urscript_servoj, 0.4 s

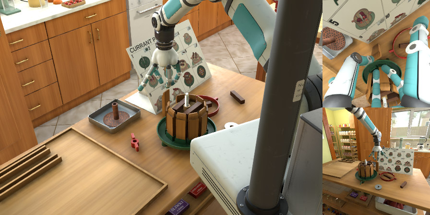R joints -3 55 72 0 53 155, 718 30 164, 0 0 -100, -89 -46 0, 27, tips 0 -22 146, 110 -35 132, 13 18 146, -12 17 146, -110 -36 132. Torso joints 830. Base. Camera -372 504 847, 77 -32 -56, -40 -92 -3
servoj([-0.0446, 0.9532, 1.2646, -0.0014, 0.9244, 2.7088])
rq_move(211)
set_thumb([0.000, -0.022, 0.146])
set_index([0.110, -0.035, 0.132])
set_middle([0.013, 0.018, 0.146])
set_ring([-0.012, 0.017, 0.146])
set_little([-0.110, -0.036, 0.132])
set_torso([0.830])
set_base([0.000, 0.000, 0.0000])

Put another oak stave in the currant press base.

servoj([-0.0445, 0.9906, 1.2581, -0.0024, 0.8936, 2.6920])
set_thumb([0.000, -0.021, 0.146])
set_index([0.113, -0.036, 0.128])
set_middle([0.013, 0.017, 0.146])
set_ring([-0.013, 0.017, 0.146])
set_little([-0.113, -0.037, 0.129])
